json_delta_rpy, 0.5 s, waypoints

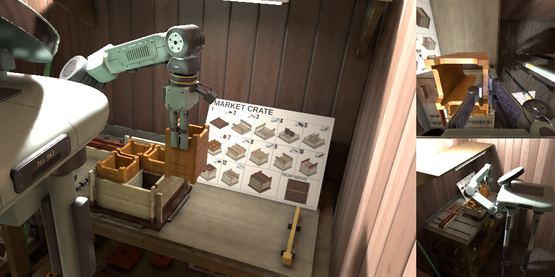R 418 -266 285, 0 1 -100, -99 16 0, 7. Base. Camera -379 -470 663, 90 15 -41, 19 -98 6

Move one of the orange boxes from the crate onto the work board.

{"arm": {"position": {"x": 65.5, "y": -188.3, "z": -55.1}, "rotation": {"roll": -0.5, "pitch": -0.3, "yaw": 0.0}, "grip": 0.00}, "base": {"forward": -0.3, "left": -0.1, "turn_left": 0.0}}
